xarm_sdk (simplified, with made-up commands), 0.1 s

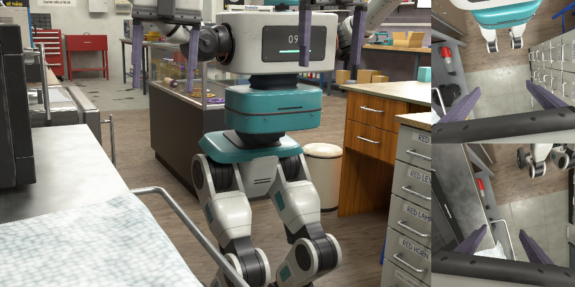R 366 -439 977, 11 -13 -99, 38 92 -8, 91. L 369 -50 1013, 0 0 -100, 0 100 0, 128. Camera 1198 -683 1091, -89 38 -26, 39 92 1
right.set_servo_cartesian([366.2, -439.5, 977.0, -175.6, 8.7, 158.2])
right.set_gripper_position(604)
left.set_servo_cartesian([369.1, -50.3, 1013.5, 180.0, 0.1, -180.0])
left.set_gripper_position(850)

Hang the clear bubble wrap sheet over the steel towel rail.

right.set_servo_cartesian([406.8, -472.5, 960.8, -174.8, 13.3, 149.9])
right.set_gripper_position(545)
left.set_servo_cartesian([369.0, -50.4, 1013.3, 180.0, 0.0, -180.0])
